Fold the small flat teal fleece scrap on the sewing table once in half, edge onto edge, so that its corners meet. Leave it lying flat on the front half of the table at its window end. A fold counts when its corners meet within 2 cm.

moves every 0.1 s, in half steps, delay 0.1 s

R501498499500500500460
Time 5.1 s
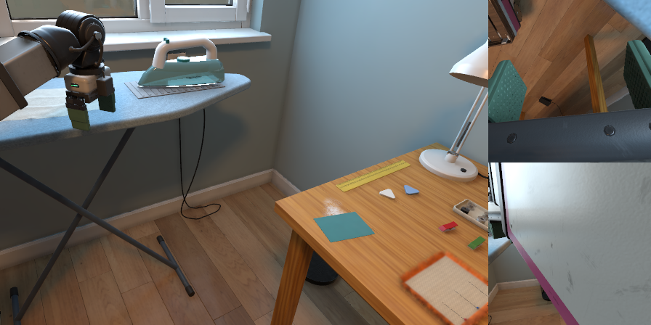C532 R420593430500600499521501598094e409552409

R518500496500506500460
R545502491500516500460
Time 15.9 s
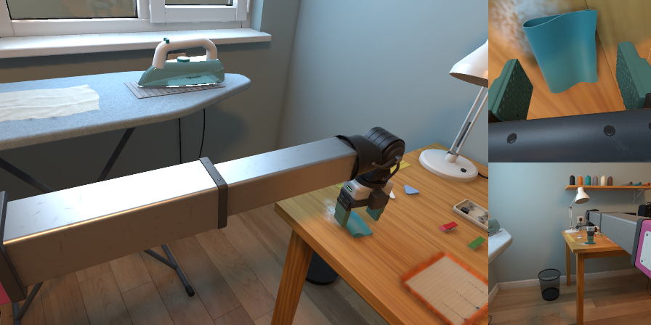C532 R577630401500600499595500532080e555583391

R496444516
R490430530
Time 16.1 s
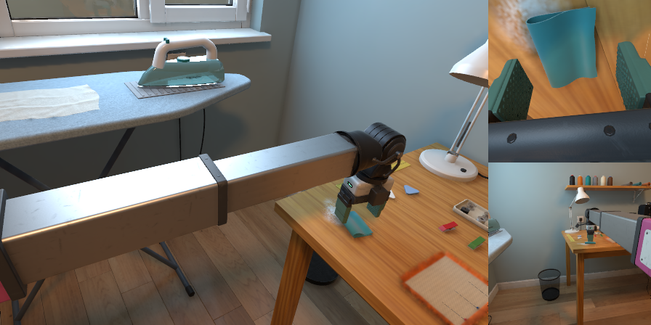C532 R577626402500600500595500532080e554577392

R485426544
R481432551
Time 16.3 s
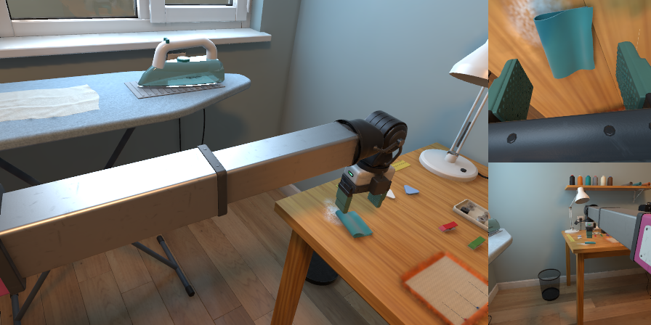C532 R576621405500600499595500532080e554574394

R481450548
R488468536
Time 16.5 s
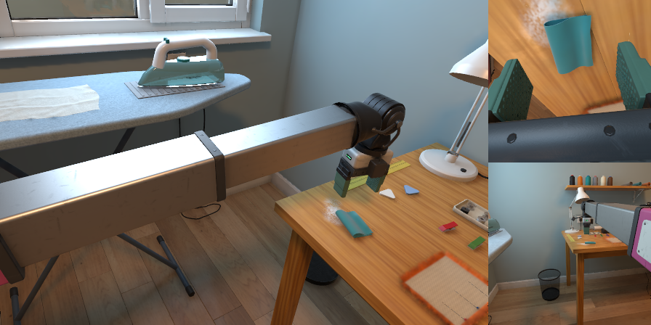C532 R574614410500600499595500532080e552568399

R492484520
hold
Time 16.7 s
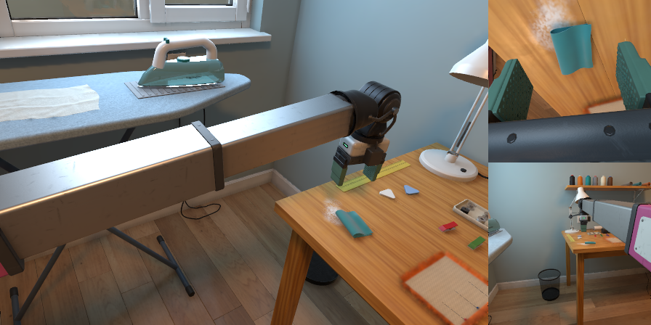C532 R573610414500600499595500532080e551564402

R500496500
hold
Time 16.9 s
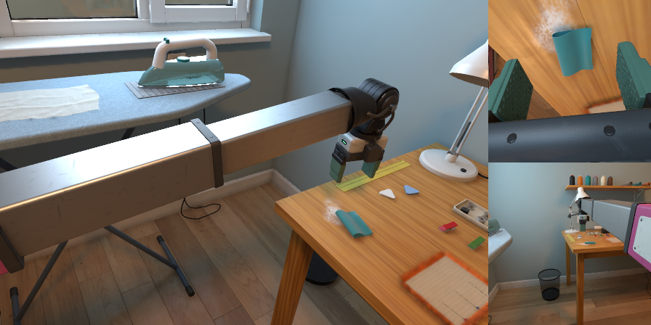C532 R572610415500600499595500532080e551564403

hold
hold
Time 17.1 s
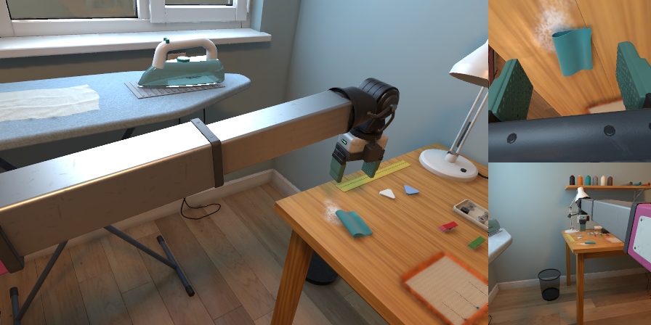C532 R572610415500600499595500532080e551564403

hold
R500498497
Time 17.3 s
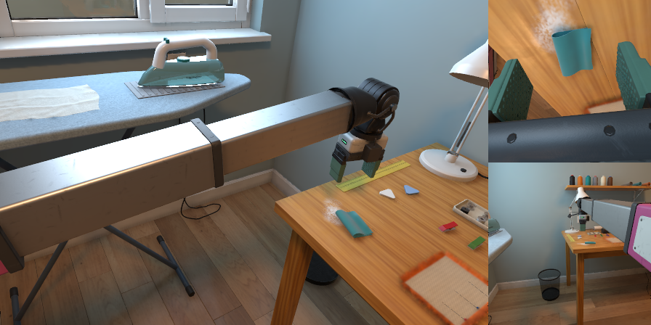C532 R572610415500600499595500532080e551564403

hold
R500498497
